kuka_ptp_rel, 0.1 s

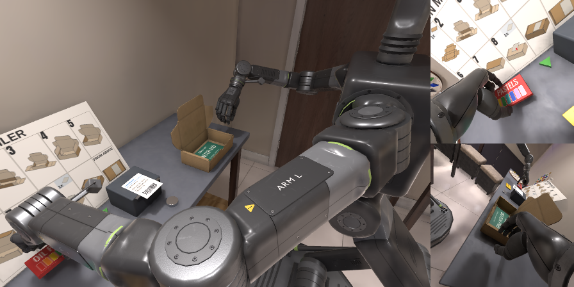R joints 54 48 -48 89 103 -77 -60, 472 -194 899, 0 14 -99, 2 99 14, 29, tips 15 25 124, 21 69 125, 4 69 125, -13 70 122, -27 72 109. L joints 73 65 -81 63 91 -42 -7, 572 523 856, 0 0 -100, -100 4 0, 35, tips 15 -12 124, 15 -79 125, 6 -45 62, -10 -42 56, -22 -42 51. Torso joints 284. Base. Camera 97 631 1364, 40 -74 -55, -88 -48 1

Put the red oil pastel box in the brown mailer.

R: GRIP(29.1)
L: PTP_REL {A1 0.05, A2 0.89, A3 -0.17, A4 1.61, A5 -0.61, A6 0.05, A7 1.10}
L: GRIP(19.6)
